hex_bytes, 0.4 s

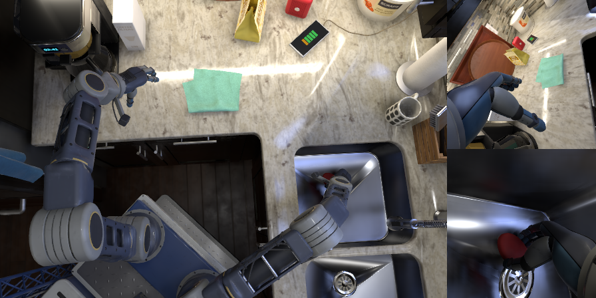R 413 1389 144, -13 98 -12, 73 17 66, 48, tips 13 7 105, 17 67 106, 3 68 105, -10 63 102. L -222 951 343, 0 100 0, -67 0 -75, 81, tips 13 10 103, 18 -89 104, 3 -89 105, -11 -90 102. Camera 2110, 0 98 19, 100 0 0

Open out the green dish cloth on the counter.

8008008008008008003267F97BD801800865800800862800800881801800800800800800800000800800800800800800800800800800800800
